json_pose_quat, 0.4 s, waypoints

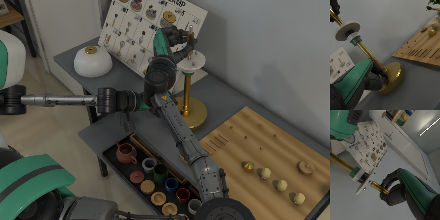R 601 -109 278, 99 -17 1, 17 99 0, 12, tips 14 32 124, 23 60 125, 6 60 125, -10 43 56, -22 42 51. L 565 -94 21, 46 -24 -86, -76 40 -51, 0, tips 9 -54 119, 16 -58 127, 6 -44 70, -10 -42 61, -21 -40 56. Base. Camera -13 -540 770, 55 45 -71, 64 -77 1
{"right": {"position": [0.601, -0.109, 0.278], "rotation": [0.709, 0.059, 0.701, -0.060], "gripper": 0.012, "thumb": [0.014, 0.032, 0.124], "index": [0.023, 0.060, 0.125], "middle": [0.006, 0.060, 0.125], "ring": [-0.010, 0.043, 0.056], "little": [-0.022, 0.042, 0.051]}, "left": {"position": [0.565, -0.094, 0.021], "rotation": [0.138, -0.500, 0.824, -0.228], "gripper": 0.000, "thumb": [0.009, -0.054, 0.119], "index": [0.016, -0.058, 0.127], "middle": [0.006, -0.044, 0.070], "ring": [-0.010, -0.042, 0.061], "little": [-0.021, -0.040, 0.056]}, "base": [0.000, 0.000, 0.000]}

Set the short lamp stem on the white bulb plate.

{"right": {"position": [0.604, -0.111, 0.266], "rotation": [0.708, 0.059, 0.702, -0.060], "gripper": 0.000, "thumb": [0.015, 0.052, 0.117], "index": [0.021, 0.049, 0.121], "middle": [0.005, 0.050, 0.121], "ring": [-0.010, 0.044, 0.056], "little": [-0.021, 0.041, 0.052]}, "left": {"position": [0.567, -0.092, -0.001], "rotation": [0.129, -0.505, 0.827, -0.212], "thumb": [0.016, -0.048, 0.122], "index": [0.018, -0.042, 0.122], "middle": [0.007, -0.044, 0.069], "ring": [-0.010, -0.041, 0.061], "little": [-0.021, -0.040, 0.055]}}
